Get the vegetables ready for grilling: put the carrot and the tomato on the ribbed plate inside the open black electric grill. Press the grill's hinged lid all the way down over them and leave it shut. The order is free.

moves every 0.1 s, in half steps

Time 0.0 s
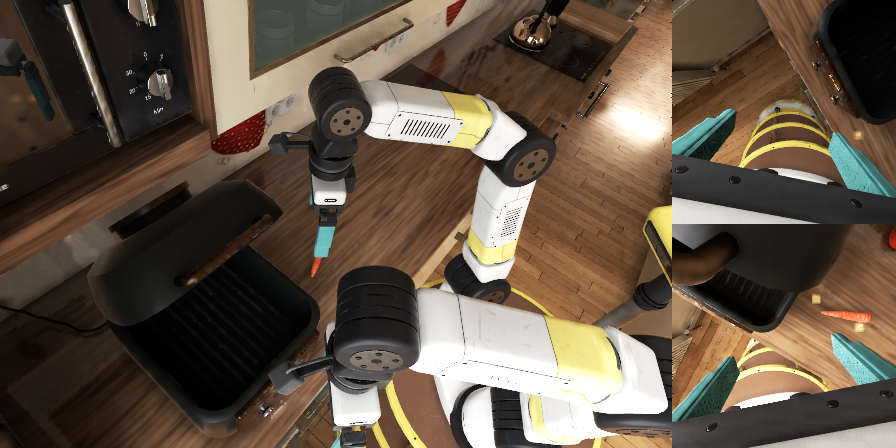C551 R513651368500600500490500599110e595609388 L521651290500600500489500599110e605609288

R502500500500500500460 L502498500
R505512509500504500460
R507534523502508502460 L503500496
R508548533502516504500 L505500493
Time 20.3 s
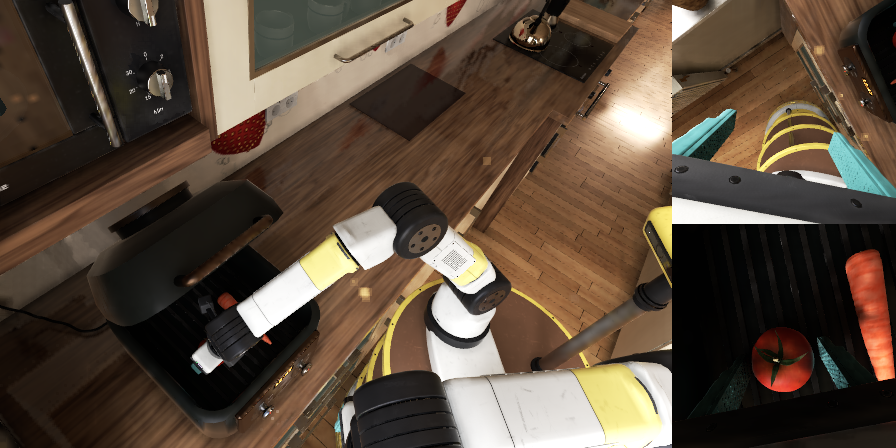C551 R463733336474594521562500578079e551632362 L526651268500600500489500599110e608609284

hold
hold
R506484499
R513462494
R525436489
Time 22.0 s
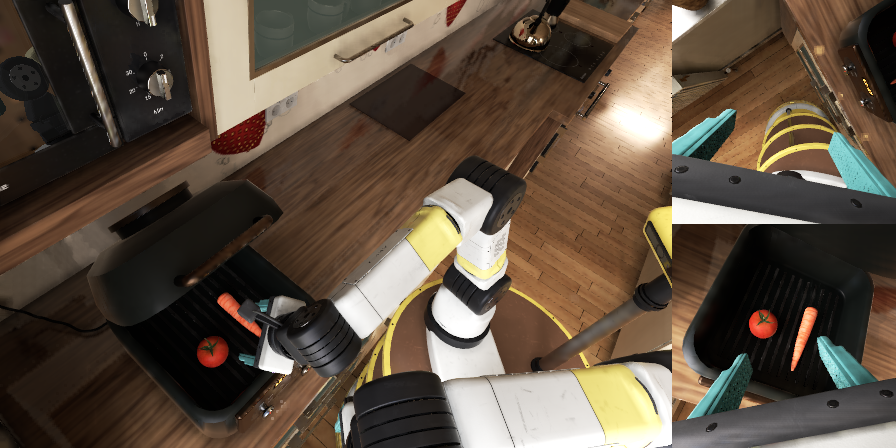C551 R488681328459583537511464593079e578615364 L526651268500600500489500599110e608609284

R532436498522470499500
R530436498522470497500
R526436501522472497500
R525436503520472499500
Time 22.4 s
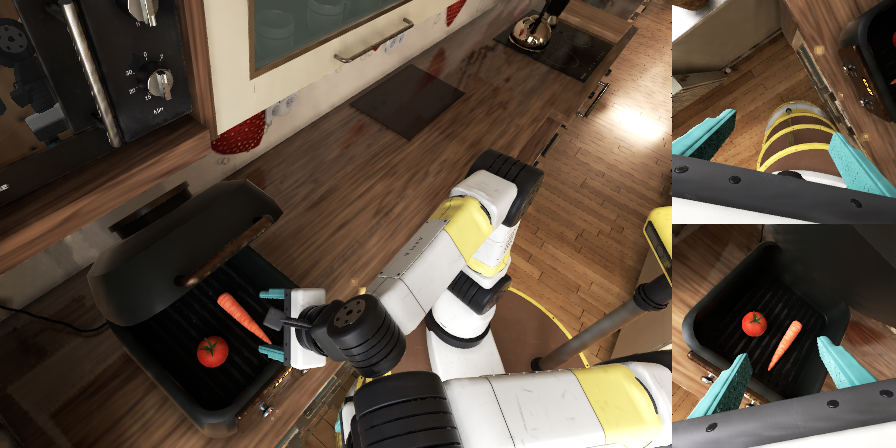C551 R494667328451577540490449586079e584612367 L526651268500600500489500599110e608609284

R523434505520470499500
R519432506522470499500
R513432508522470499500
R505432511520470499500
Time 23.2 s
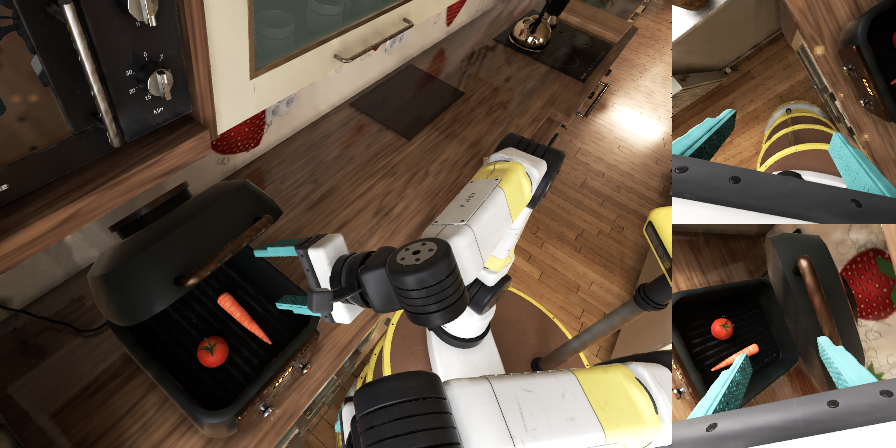C551 R494637333434566536455427552079e594609374 L526651268500600500489500599110e608609284

R468436532518474500500
R466448531514480500500
R473466526506490501500
R482482516502496502500
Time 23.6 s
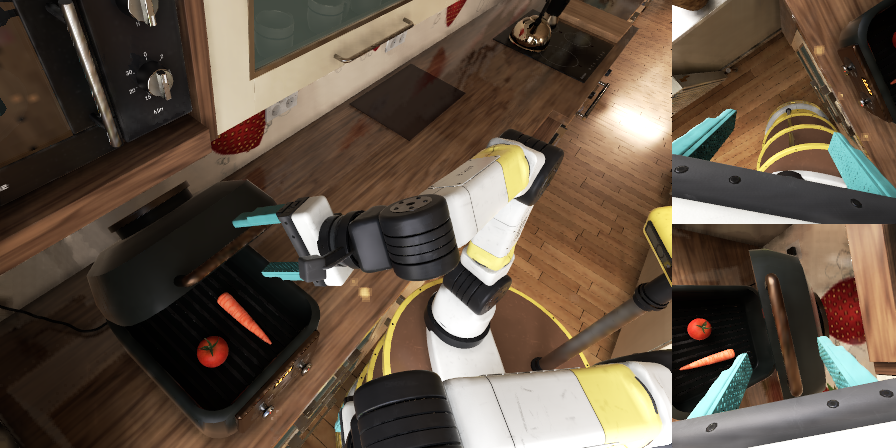C551 R487627339430564533449424540079e594609376 L526651268500600500489500599110e608609284

hold
hold
hold
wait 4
R502498504
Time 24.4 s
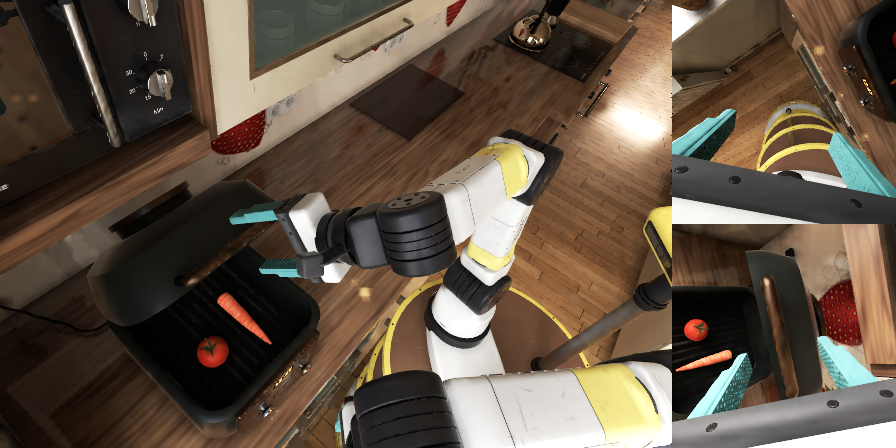C551 R486627340430563533450423540079e594609376 L526651268500600500489500599110e608609284

hold
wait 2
R487516508500500500471
R470534516
R466548514
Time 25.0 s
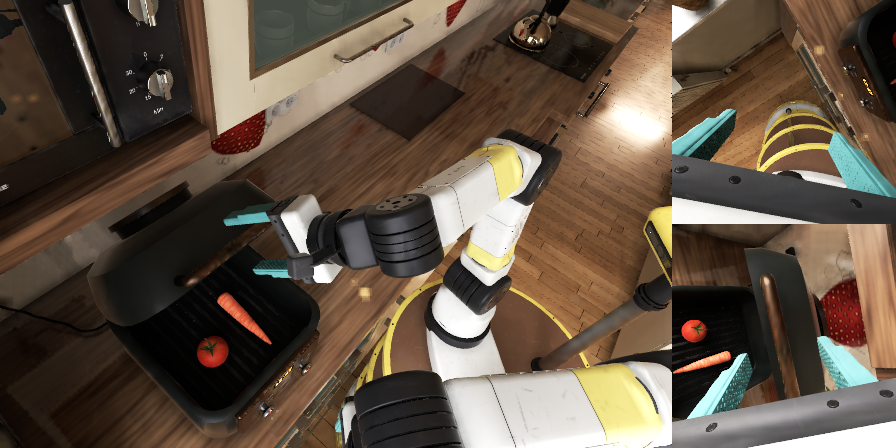C551 R482631341430563533449423540079e593609377 L526651268500600500489500599110e608609284

R476556505
R507558489498500500500
R535556473
R552562463498500496500
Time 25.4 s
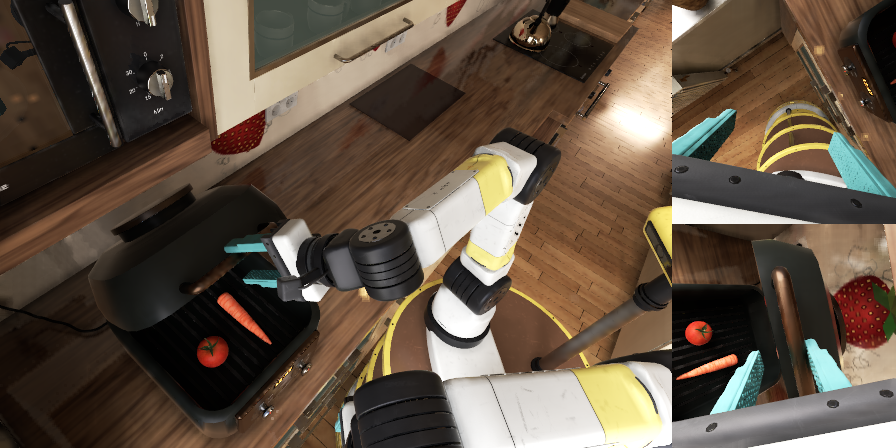C551 R481642340430563533450423540051e594609377 L526651268500600500489500599110e608609284

R555570459497500494500
R554576461497500494500
R552580461
R548582466497500494500
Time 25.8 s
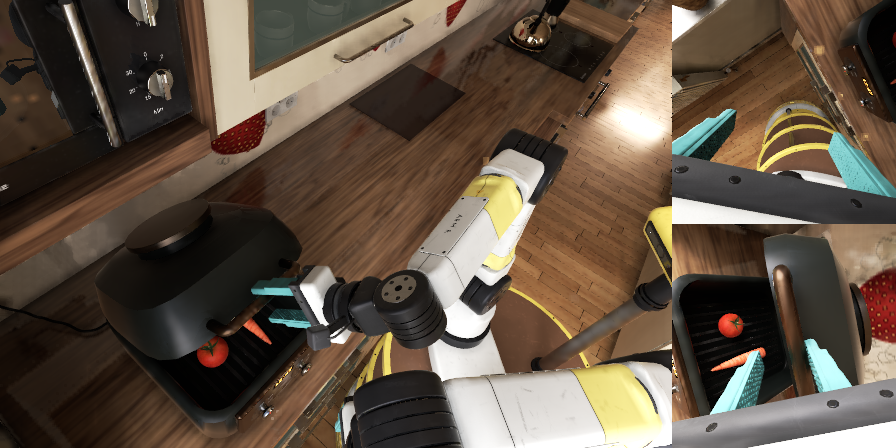C551 R494659330431565532449425542050e596608376 L526651268500600500489500599110e608609284

R546586468495500495500
R541588471495500495500
R537590471
R531590476498500496500
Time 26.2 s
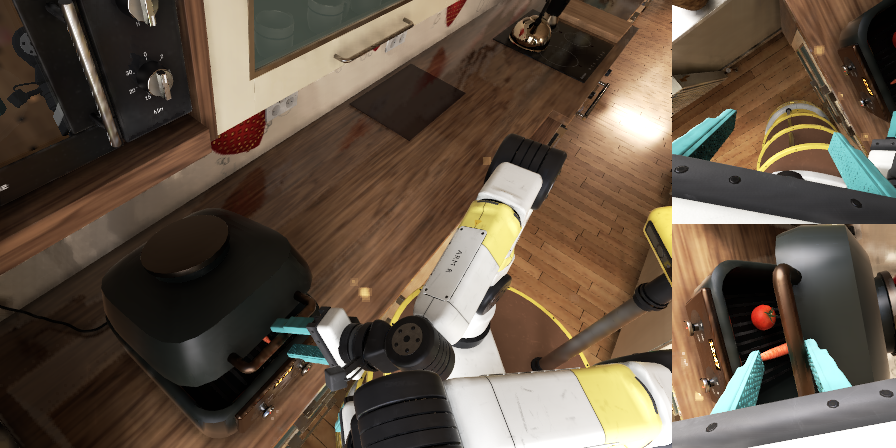C551 R502679323433568531446427543050e594609373 L526651268500600500489500599110e608609284

R526586481497500494500
R520576485
R517566488498500496500
R513558492
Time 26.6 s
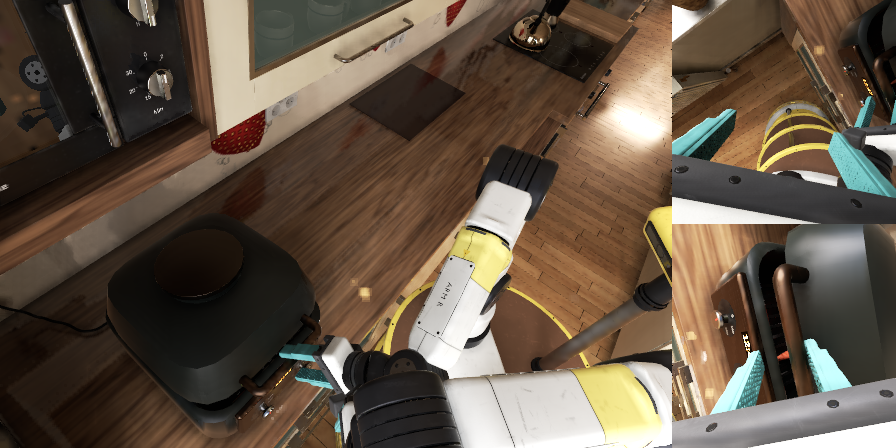C551 R507696319435570530445430544050e590610368 L526651268500600500489500599110e608609284

R511550495498498498500
R510542497
R508534499498500498500
R506530499
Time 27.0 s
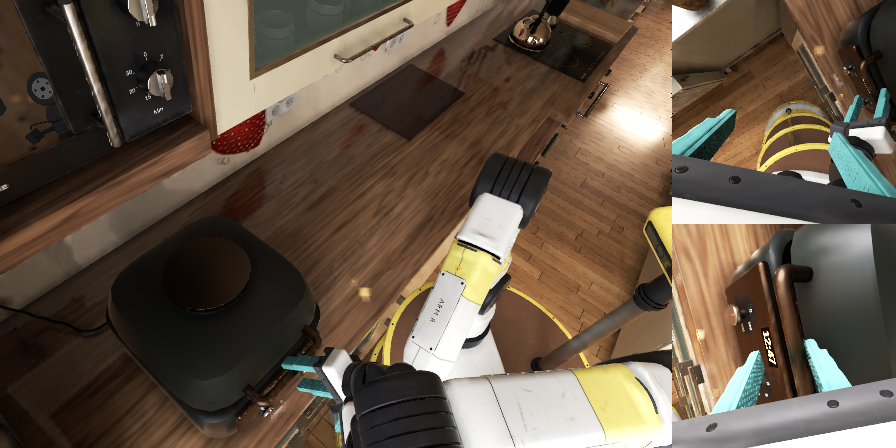C551 R508706318436571529444431545050e587611365 L526651268500600500489500599110e608609284

R504522501
R504512501
hold
hold
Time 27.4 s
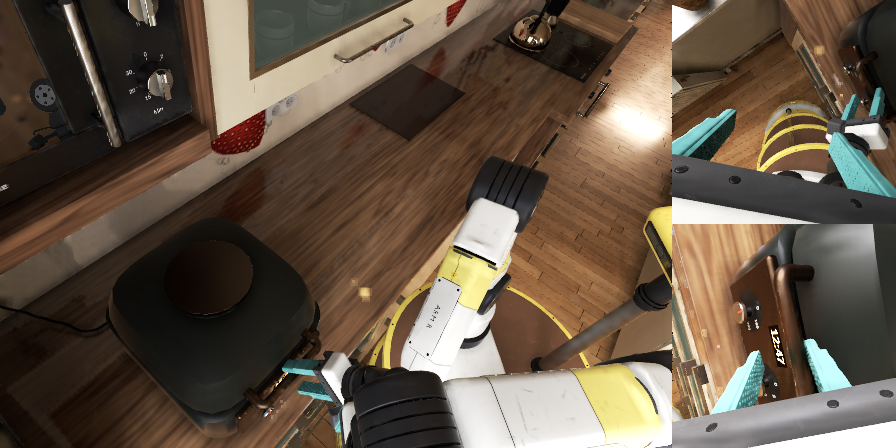C551 R508710318436571528443431545050e586612363 L526651268500600500489500599110e608609284

hold
R502500502
R502504502
R502508502
R502508504
R502508504
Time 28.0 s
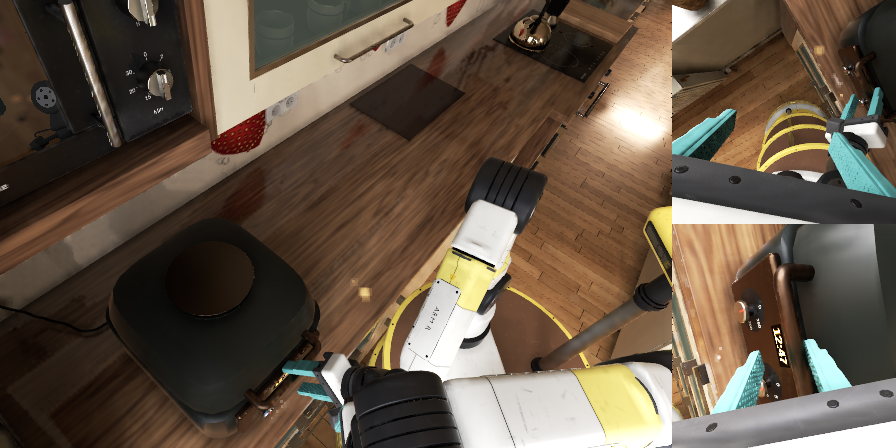C551 R508711318436571528443431545050e585612363 L526651268500600500489500599110e608609284

R504508503e488504500
R504510501
R502498502
hold
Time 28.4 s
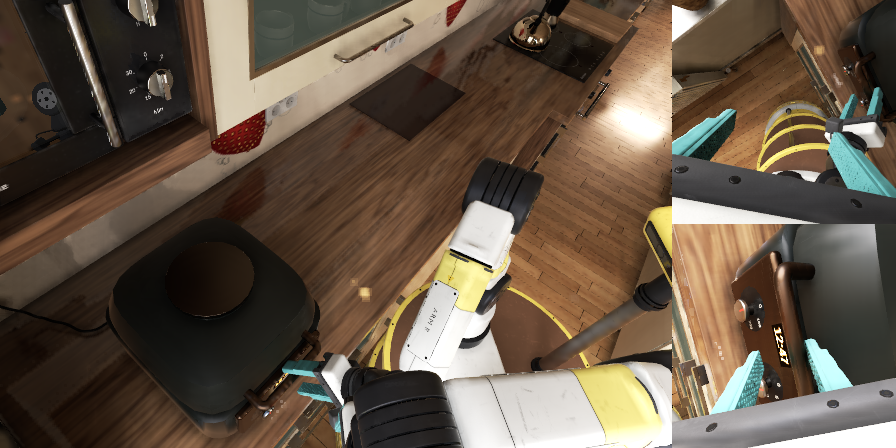C551 R508712318435571529444430545051e584613363 L526651268500600500489500599110e608609284

hold
hold
hold
hold
R516478496500500500540
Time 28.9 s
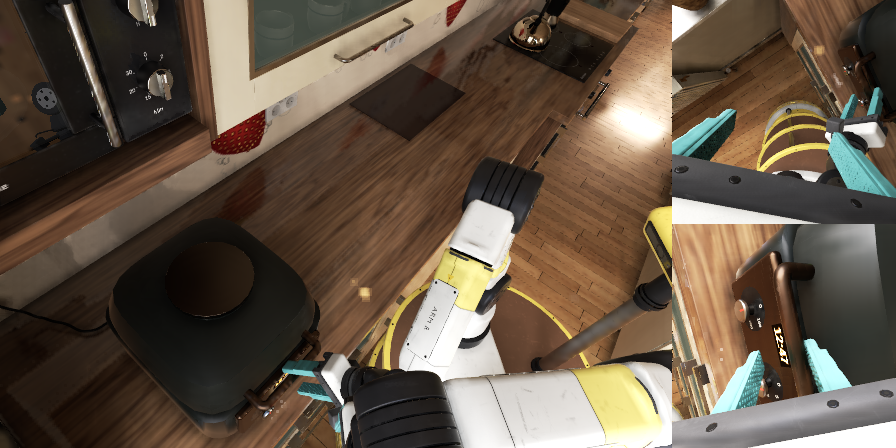C551 R509711318436571529443431545050e584613363 L526651268500600500489500599110e608609284

R529452492500500500540
R535432490500500500540
R535422490500500500540
R527412493500500500540
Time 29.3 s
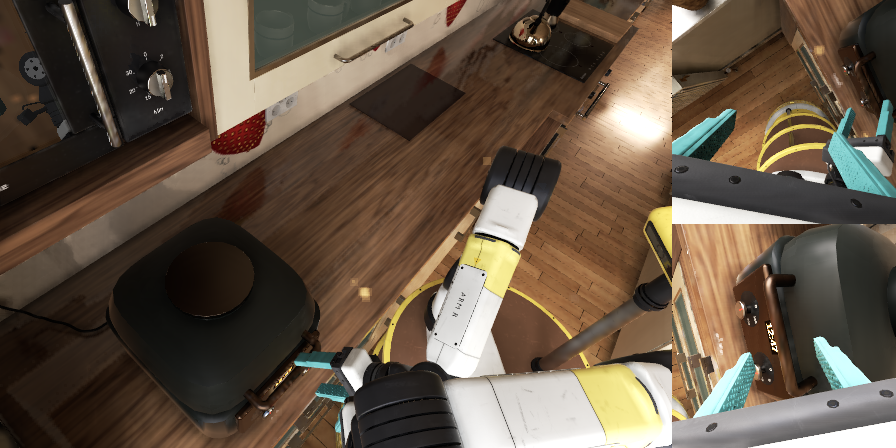C551 R516696315436571528443431545082e592610368 L526651268500600500489500599110e608609284

R519408494500500500539
R514426496
R510450499
R504474500
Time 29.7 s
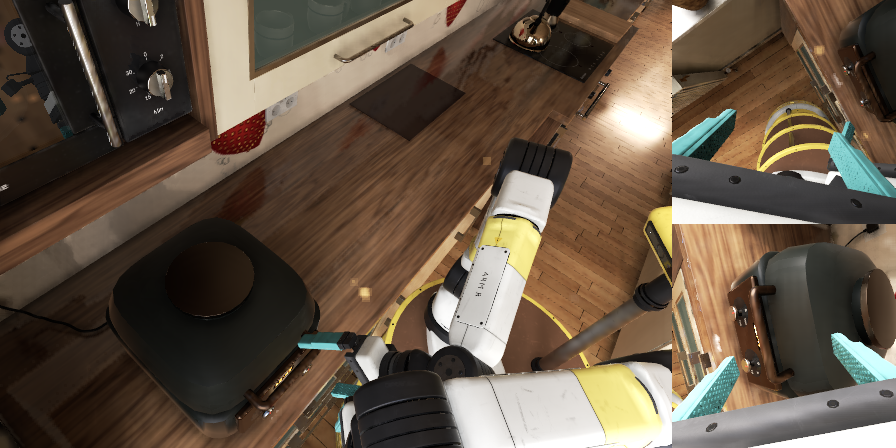C551 R518681314436571528443431545110e597608372 L526651268500600500489500599110e608609284

hold
hold
hold
hold
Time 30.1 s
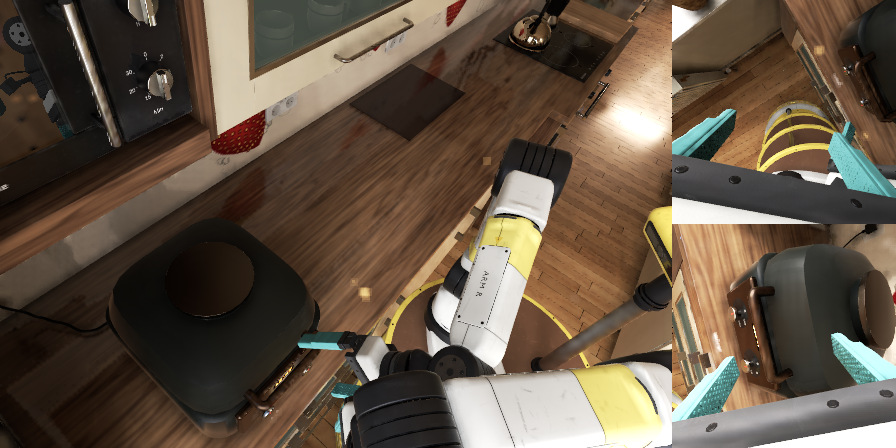C551 R518681314436571528443431545110e597608372 L526651268500600500489500599110e608609284

hold
hold
hold
hold
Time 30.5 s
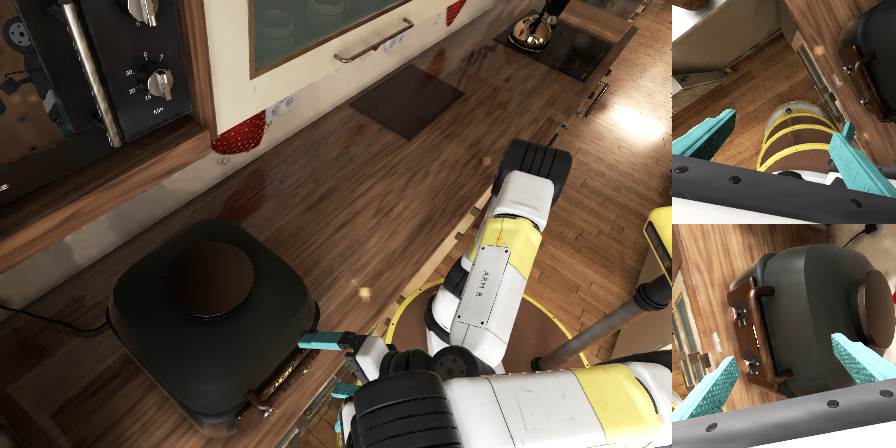C551 R518681314436571528443431545110e597608372 L526651268500600500489500599110e608609284

done
